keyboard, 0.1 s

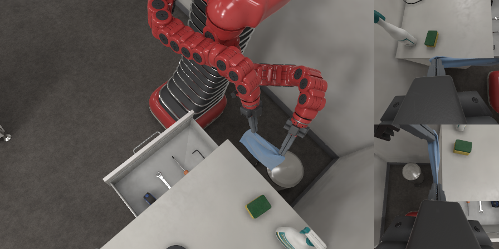R 374 1038 375, 33 84 -44, -80 0 -59, 2. L 481 1031 280, -22 75 -62, -74 28 61, 2. Camera 1395, 9 93 35, 100 -9 0

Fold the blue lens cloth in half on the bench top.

R> x2 L> x2
